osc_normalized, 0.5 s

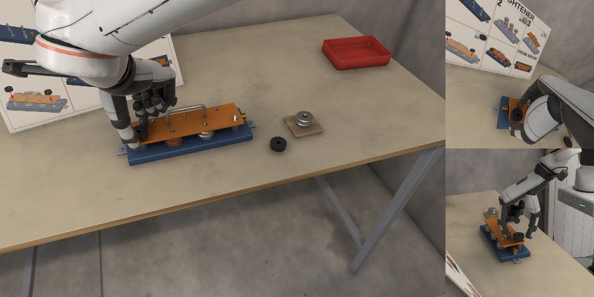R 641 342 73, 0 1 -100, 88 -47 -1, 24, tips 21 35 177, 22 99 179, 9 61 105, -14 57 93, -31 55 84. Camera 139 359 507, 65 -25 -72, -36 -93 0

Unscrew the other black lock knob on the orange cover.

[0.000, -0.002, 0.003, -0.005, -0.006, -0.529, 0.64, 0.000, 0.000, 0.000, 0.000, 0.000, 0.000, 0.000, 0.000, 0.000, 0.000, 0.000, 0.000, 0.000, 0.000, 0.000]
